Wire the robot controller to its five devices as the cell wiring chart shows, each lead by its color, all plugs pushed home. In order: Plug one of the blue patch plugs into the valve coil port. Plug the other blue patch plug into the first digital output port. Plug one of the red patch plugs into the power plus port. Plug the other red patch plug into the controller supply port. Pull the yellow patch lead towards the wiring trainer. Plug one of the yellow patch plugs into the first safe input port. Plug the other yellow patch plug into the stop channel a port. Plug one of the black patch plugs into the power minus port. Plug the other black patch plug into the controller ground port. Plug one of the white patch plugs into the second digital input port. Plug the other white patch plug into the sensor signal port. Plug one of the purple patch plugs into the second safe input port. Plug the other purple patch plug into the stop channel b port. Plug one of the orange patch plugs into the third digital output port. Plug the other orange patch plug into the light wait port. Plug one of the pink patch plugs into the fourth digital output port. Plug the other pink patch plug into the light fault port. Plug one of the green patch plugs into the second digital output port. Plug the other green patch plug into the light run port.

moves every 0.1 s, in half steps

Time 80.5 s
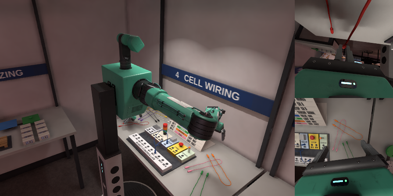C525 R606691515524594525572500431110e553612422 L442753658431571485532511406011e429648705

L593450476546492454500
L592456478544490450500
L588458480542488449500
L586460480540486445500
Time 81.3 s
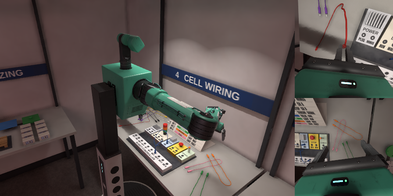C525 R606691515524594525572500431110e553612422 L483736648505595530566519428011e434647705

L588486477525486437500e535556477
L584502479520488441500e537562470
L568534485514492458500e536558469
L547562491507496476500e530550470
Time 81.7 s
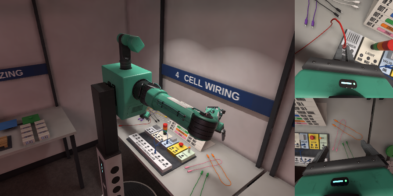C525 R606691515524594525572500431110e553612422 L500739644535583543576502435011e442659700

L522570496e517538475
L503564499502500497500e508530481
L494550501e506520487
L493534500e503512492
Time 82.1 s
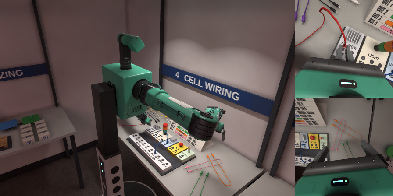C525 R606691515524594525572500431110e553612422 L502751644538581544576500435011e445666695

L496518499e501506496
L496508499
hold
hold
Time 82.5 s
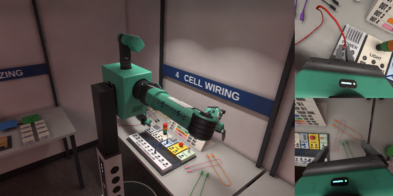C525 R606691515524594525572500431110e553612422 L502753643537582544576500435011e445667694

hold
L496504499
L496510499
L496514499
L496514499
